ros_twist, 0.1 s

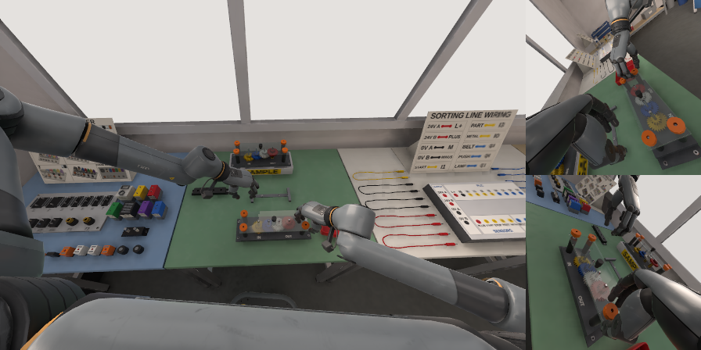R 389 -135 903, 0 0 -100, 76 65 0, 33, tips 17 22 123, 26 72 125, 6 71 124, -13 40 66. L 468 93 953, 2 1 -100, -28 96 0, 32, tips 16 -22 123, 26 -71 125, 6 -71 124, -13 -40 67. Base. Camera 126 4 1505, 62 4 -78, 6 -100 0

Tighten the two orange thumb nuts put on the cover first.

right_twist: {linear: {x: 0.000, y: 0.000, z: 0.000}, angular: {x: 0.00, y: 0.00, z: 0.00}}
right_gripper: {position: 0.033}
right_thumb: {thumb_x: 0.000, thumb_y: 0.000, thumb_z: 0.000}
right_index: {index_x: 0.000, index_y: 0.000, index_z: 0.000}
right_middle: {middle_x: 0.000, middle_y: 0.000, middle_z: 0.000}
right_ring: {ring_x: 0.000, ring_y: 0.000, ring_z: 0.000}
left_twist: {linear: {x: -0.034, y: 0.003, z: 0.000}, angular: {x: -0.04, y: 0.00, z: 0.67}}
left_gripper: {position: 0.033}
left_thumb: {thumb_x: 0.000, thumb_y: 0.000, thumb_z: 0.000}
left_index: {index_x: 0.000, index_y: 0.000, index_z: 0.000}
left_middle: {middle_x: 0.000, middle_y: 0.000, middle_z: 0.000}
left_ring: {ring_x: 0.000, ring_y: 0.000, ring_z: 0.000}
cmd_vel: {linear: {x: 0.000, y: 0.000}, angular: {z: 0.00}}
